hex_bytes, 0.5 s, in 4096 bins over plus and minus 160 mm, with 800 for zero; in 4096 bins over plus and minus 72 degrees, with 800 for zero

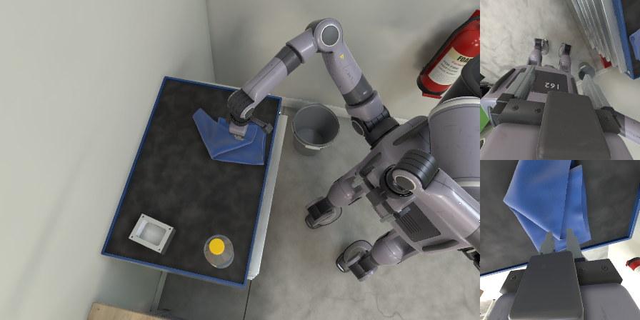R 4 993 497, 0 100 8, 29 -8 95, 26. L 320 777 207, 0 100 0, -54 0 84, 94. Camera 1070, 0 93 37, 100 0 0

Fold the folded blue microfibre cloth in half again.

88F7F48428097CE9D6B99800800800800800800000
